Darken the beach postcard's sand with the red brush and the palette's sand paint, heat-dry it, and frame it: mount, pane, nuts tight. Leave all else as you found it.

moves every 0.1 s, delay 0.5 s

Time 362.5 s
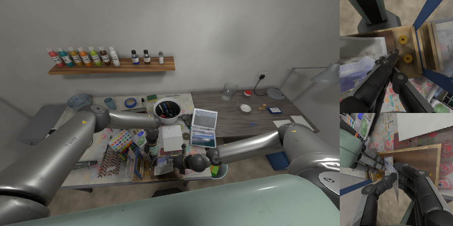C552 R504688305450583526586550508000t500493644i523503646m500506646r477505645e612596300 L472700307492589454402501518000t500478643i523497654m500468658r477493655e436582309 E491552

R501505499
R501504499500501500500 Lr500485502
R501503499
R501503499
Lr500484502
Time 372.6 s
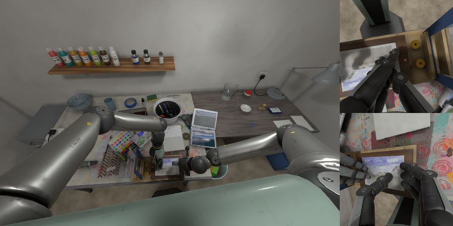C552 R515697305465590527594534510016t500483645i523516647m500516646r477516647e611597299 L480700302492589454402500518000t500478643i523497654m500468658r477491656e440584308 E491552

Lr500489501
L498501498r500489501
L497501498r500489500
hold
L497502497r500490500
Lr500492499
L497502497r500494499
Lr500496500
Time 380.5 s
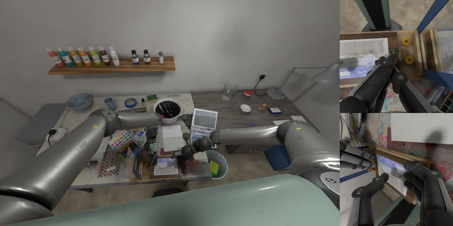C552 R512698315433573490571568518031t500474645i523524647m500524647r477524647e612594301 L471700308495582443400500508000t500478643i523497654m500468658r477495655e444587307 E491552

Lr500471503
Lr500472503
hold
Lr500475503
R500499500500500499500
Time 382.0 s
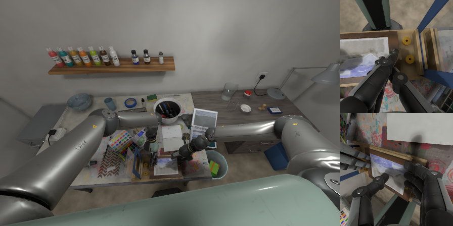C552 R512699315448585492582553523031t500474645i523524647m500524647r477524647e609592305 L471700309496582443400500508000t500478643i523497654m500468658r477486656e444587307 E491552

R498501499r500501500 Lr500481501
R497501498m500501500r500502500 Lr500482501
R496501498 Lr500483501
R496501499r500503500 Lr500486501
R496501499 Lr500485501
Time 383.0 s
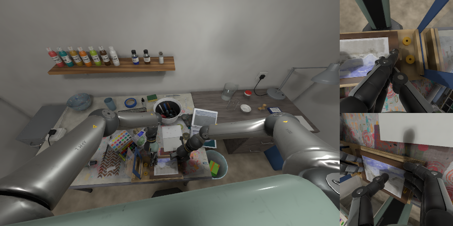C552 R511702316454588490586547522032t500474645i523524647m500524646r477523646e603593309 L471700308496582443400500508000t500478643i523497654m500468658r477488656e444587307 E491552

R497499499499500504500m500498501 Lr500484501
R497499500500500504500r500499500 Lr500486501
R497498499500500504500m500496500 Lr500484501
R497497499500500505500m500495500 Lr500486501
R498497500500499505500m500494500 Lr500484500
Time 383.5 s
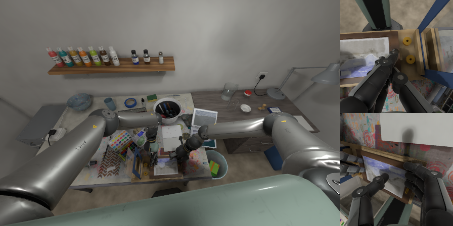C552 R510702316454588490585547522035t500474645i523524647m500527647r477525647e602593309 L471700308496582443400501508000t500478643i523497654m500468658r477489656e444587307 E491552

R498496500500499506500m500492499 Lr500486500
R498496500501500506500 Lr500484500
R498496500501500505500m500490498 Lr500486499
R498495499501500505500m500489497 Lr500487500
R498496499501500504500m500488497 Lr500489501
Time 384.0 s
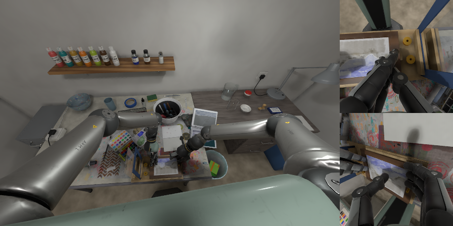C552 R510701315449585489582552522037t500474645i523524647m500529648r477525647e604593308 L472700308496582443400501508000t500478643i523497654m500468658r477489656e444587307 E491552

Rm500487496 Lr500490503
R497497500m500486496 Lr500491504
Rm500485496 Lr500492504
Rm500485495 Lr500492503
Rm500484495 Lr500492503
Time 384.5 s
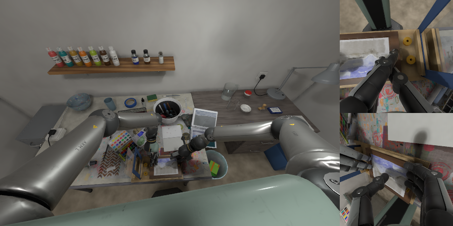C552 R510700315442581490578559522037t500474645i523524647m500529648r477525647e608593305 L472700308496582443400501508000t500478643i523497654m500468658r477485652e444587307 E491552

R496496499500499502500m500484495 Lr500492503
R496495499501498502500m500484495 Lr500492503
R495494499502497502500m500484495 Lr500492502
R495494498503496503500m500484495 Lr500492502
R495494498503496503500m500484495 Lr500492502
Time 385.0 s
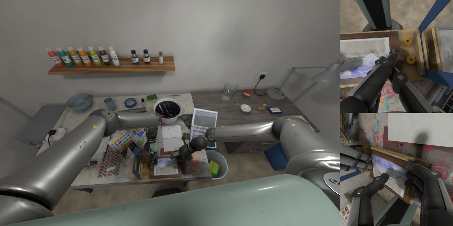C552 R511700315442581490578559522035t500474645i523524647m500527647r477525647e608593305 L472700308496582443400501508000t500478643i523497654m500468658r477487654e443587307 E491552

R495494498503497503500m500483495
R494494498505497503500 Lr500493502
R494494498506497503500
R493494497508497502500m500484495 Lr500492501
R493495497509497502500 Lr500491501
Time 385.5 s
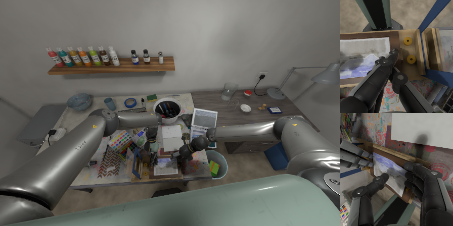C552 R511698315440580490575560529034t500474645i523524647m500526647r477525647e609592304 L472700308496582443400501508000t500478643i523497654m500468658r477489656e443587307 E491552

R493495497508497503500 Lr500492501
R494496497506498503500m500488497 Lr500490502
Rm500491498
Rm500495500
Rm500497501 Lr500489501
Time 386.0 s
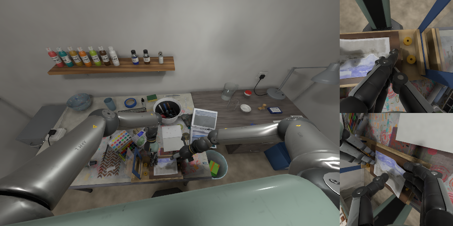C552 R510696314439579497572557540029t500474645i523524647m500521645r477525647e611592303 L471700308496582443400501508000t500478643i523497654m500468658r477491656e443587307 E491552

Rm500499501
Rm500500502 Lr500492501
R494499498502499501500m500501502
R494499497504499500500m500502502 Lr500493501
R493499496506500500500m500502501 Lr500494501
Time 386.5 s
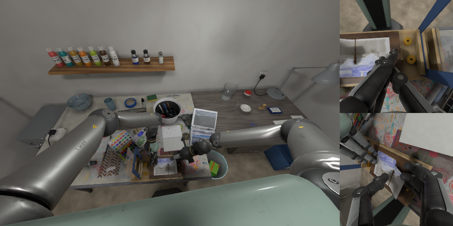C552 R510695314438578500570556544024t500474645i523524647m500516644r477525647e613592302 L472700308496582443400501508000t500478643i523497654m500468658r477490656e443587307 E491552

R493499496507500501500m500501501
R493498496508500501500
R494498496508500501500m500498500
R493498497507501501500e498500502
R493498497506502501500m500496500e494496509
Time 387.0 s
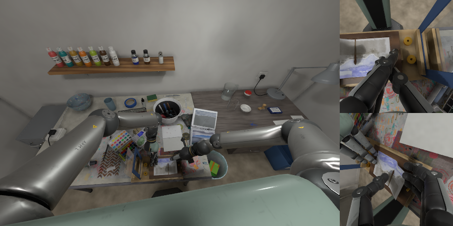C552 R509695313439579504571553547030t500474645i523524647m500522646r477525647e613592301 L472700308496582443400501508000t500478643i523497654m500468658r477489655e443587307 E491552

R493498498506502501500e491495512
R493499498506503501500e489496514
R493498498506503500500m500494499e486496516
R493498499505503500500m500493499r500498500e483496517 Lr500494502
R492499499505503501500e479497518
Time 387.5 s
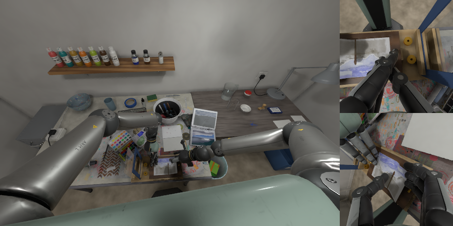C552 R508694312439578516572546552034t500474645i523524647m500526647r477525647e613592301 L472700308496582443400501508000t500478643i523497654m500468658r477489655e443587307 E491552

R493499499506503501500m500493499e479498517
R493499499505502501500r500497500e481499514
R493499500504502501500m500493498r500496499e483500511
Re489501507
Rr500495499 Lr500493501
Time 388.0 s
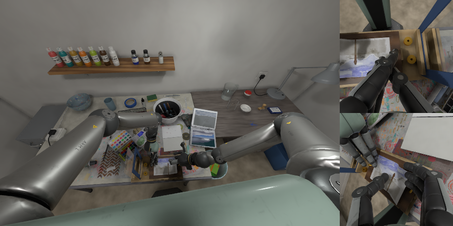C552 R508694311441576527576540552033t500474645i523524647m500525647r477526647e606589309 L471700309496582443400501508000t500478643i523497654m500468658r477490656e443587307 E491552

hold
Rr500495500
Lr500493501
R494498501499499502500
R494498501498498502500e503499498
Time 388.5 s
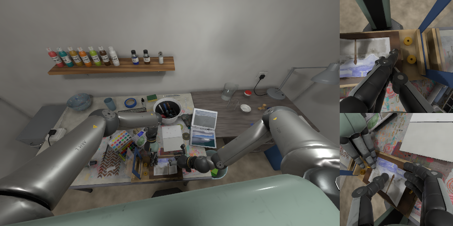C552 R507694311443575533578536552032t500474645i523524647m500524647r477525646e600589313 L472700308496582443400501508000t500478643i523497654m500468658r477490656e443587307 E491552

R494498501497497502500r500494500e506499496 Lr500495501
R494498502496497502500e506498497
R495498502496497502500e505497498 Lr500496501
R495498501496497502500r500494500e505497498
R495498501496497502500e505498498 Lr500497501
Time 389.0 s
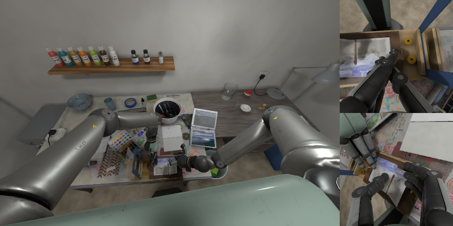C552 R507694311442575531577537552032t500474645i523524647m500524647r477525646e601588313 L472700308496582443400501508000t500478643i523497654m500468658r477490655e443587307 E491552

R495498501496497502500m500495498e504498498
R495498501496497502500r500494499e502497500 Lr500496501
R495498501496497502500
R496498501496497502500
R496498501495497501500m500496499
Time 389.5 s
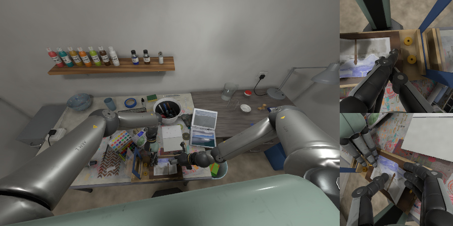C552 R508694312441577523574542552032t500474645i523524647m500524647r477525647e605586311 L472700308496582443400501508000t500478643i523497654m500468658r477491655e443587307 E491552

R497498501495497501500
R497498500496496501500
R497498500497497501500m500497500r500495498
R497498500497498501500e502500499
Rr500496498
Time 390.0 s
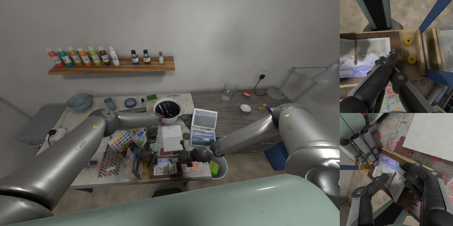C552 R508694312439578514571546553031t500474645i523524647m500523646r477523647e605583312 L472700308496582443400501508000t500478643i523497654m500468658r477491655e443587307 E491552

hold
Rm500498501
Rr500497499
hold
R497499499499499502500m500499501r500499499
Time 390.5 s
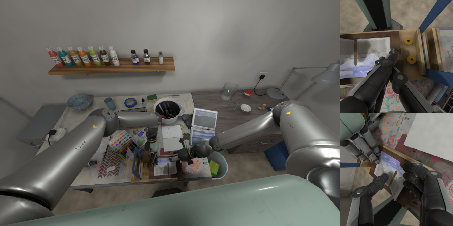C552 R508693313438578507569550553031t500474645i523524647m500523646r477522647e606582313 L472700308496582443400501508000t500478643i523497654m500468658r477491655e443587307 E491552

R498499499498499504500
R498499499497500505500m500499500r500501500
R498499499496500505500r500502501
R499499499496500506500r500503501
R499500498496500506500
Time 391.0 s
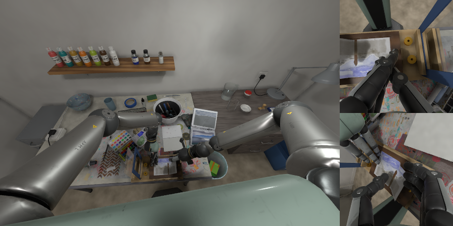C552 R508693313438578506568550553031t500474645i523524647m500523647r477522646e606582313 L472700308496582443400501508000t500478643i523497654m500468658r477491655e443587307 E491552

R499500498497499505500 Lr500497501
R498500497497499504500
R498501496498500502500
R498501495m500499500
R497501494499500501500 Lr500495501
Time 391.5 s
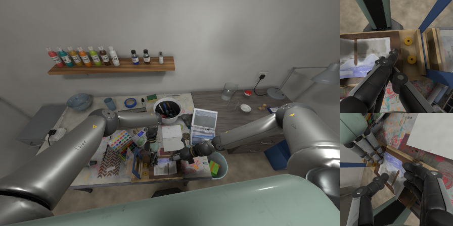C552 R508692313431573502564559550032t500474645i523524647m500524647r477523647e608582311 L472700308496582443400501508000t500478643i523497654m500468658r477491655e443587307 E491552

R497501493
R497501493499500501500
R498502493m500501501 Lr500494501
R498502494499500501500
R497502494m500502501
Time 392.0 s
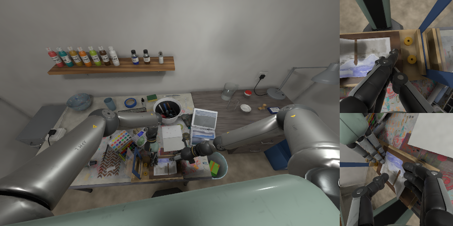C552 R508692312428570500561563548031t500474645i523524647m500523646r477524647e609583310 L472700308496582443400501508000t500478643i523497654m500468658r477491656e443587307 E491552

R497501494m500503502 Lr500495501
R497500495
R498501495m500501501
R498501495
R498500496
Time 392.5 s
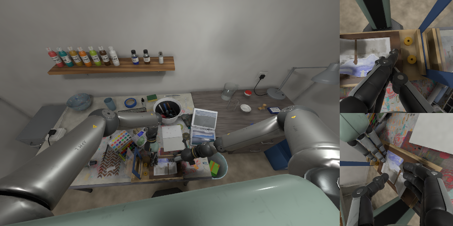C552 R508692311428569500561563548029t500474645i523524647m500522646r477524647e609584309 L472700308496582443400501508000t500478643i523497654m500468658r477491656e443587307 E491552

R497500495
Rm500499500
R498500496m500499500
Rm500498500
R498500497 Lr501496501
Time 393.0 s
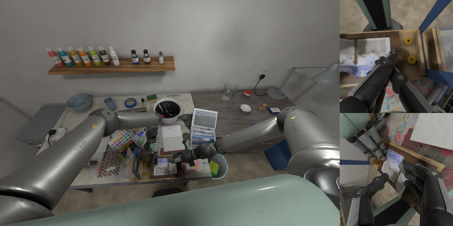C552 R508693309428569500561564547033t500474645i523524647m500526647r477524646e609584309 L472700308496582443400501508000t500478643i523497654m500468658r477491656e443587307 E491552

hold
Rm500498499
Lr501495501
R498500498m500497499
R498500499501499500500
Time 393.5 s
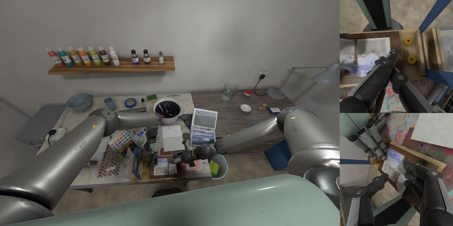C552 R508693308428569500561564548033t500474645i523524647m500525647r477524646e609585309 L472700308496582443400501508000t500478643i523497654m500468658r477491656e443587307 E491552

R498500500502498500500
R498500500503498501500r500502501
R498500500503498501500m500496500
R499500500503499500500
R498500500503501500500r500504501
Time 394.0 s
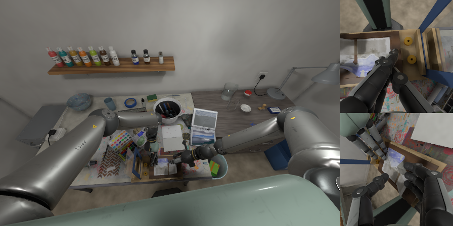C552 R508693308428569500561563548033t500474645i523524647m500525646r477523646e609585309 L472700308496582443400501508000t500478643i523497654m500468658r477491656e443587307 E491552

R498500500502502500500 Lr501494501
R497500499502503501500r500505501
R497500499503504501500m500495499 Lr501493501
R497500499503505500500r500506501
R497500499502505500500 Lr501494501
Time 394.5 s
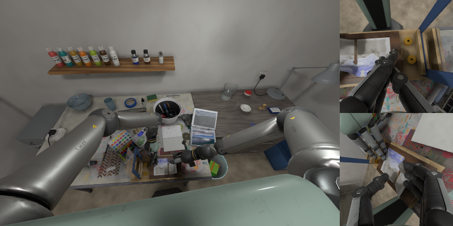C552 R508693309428569502560561552033t500474645i523524647m500525647r477522646e609585309 L472700308496582443400501508000t500478643i523497654m500468658r477491656e443587307 E491552

R497500499502504501500r500506502
R497501499503504501500m500494499
R498501499503504501500
R498500498502504500500m500496499
R499500498502504500500
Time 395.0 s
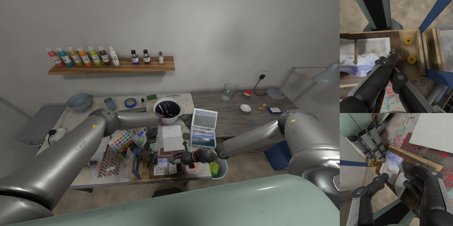C552 R508693309428569510564558550033t500474645i523524647m500525647r477523646e610587307 L472700308496582443400501508000t500478643i523497654m500468658r477490656e443587307 E491552

R499500498502504500500r500501500 Lr501495501
R499500499502504500500m500498499r500500499
R498499499
R498499499501501500500m500499499r500499499 Lr501496501
Rr500498500
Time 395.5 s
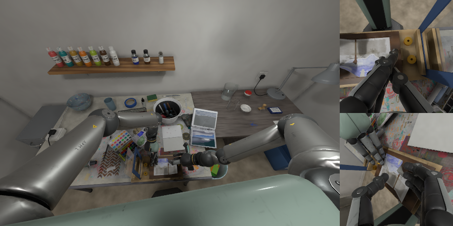C552 R508693309429568518567557548030t500474645i523524647m500522647r477527648e611590304 L472700308496582443400501508000t500478643i523497654m500468658r477490656e443587307 E491552

Rm500500499r500498500
hold
Rr500499500
R500500499499499500500m500499500
R499500500498498499500
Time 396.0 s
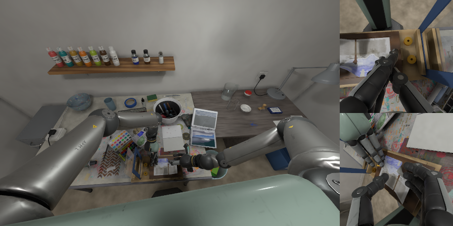C552 R507693309430567523569556547030t500474645i523524647m500522646r477526647e611591303 L472700308497582443400501508000t500478643i523497654m500468658r477490656e443587307 E491552

R499499500497497498500 Lr501496501
R498499500496496498500
R498500500496496497500
R498500500496496497500m500499500 Lr501494501
R498499500496495498500 Lr501494501
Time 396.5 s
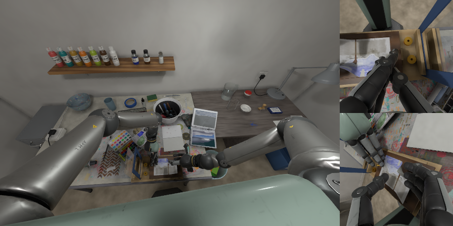C552 R507694309430568521568556547032t500474645i523524647m500524646r477524647e611591304 L472700308496582443400501508000t500478643i523497654m500468658r477490656e443587307 E491552

R498499500496495498500m500499501 Lr501494501
R498500500496496497500
R498500500496496497500 Lr501495500
R498500500496495497500 Lr501495500
R499501501496495497500 Lr501496500
